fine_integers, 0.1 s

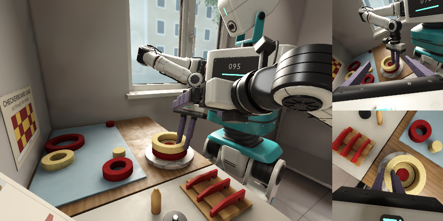R 351 -63 918, 33 9 -94, 25 -97 0, 25. L 419 60 1102, -34 -86 -38, -88 43 -19, 128. Base. Camera 752 323 1209, -61 -75 -26, -78 62 2
35136,-6299,91839,-30266,-3852,-5326,2485,41927,5989,110206,9880,-18274,8950,12800,0,0,0

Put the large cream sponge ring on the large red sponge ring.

35166,-6290,91698,-30258,-3853,-5345,3885,41897,5988,110244,9877,-18278,8953,12800,-25,1,-2
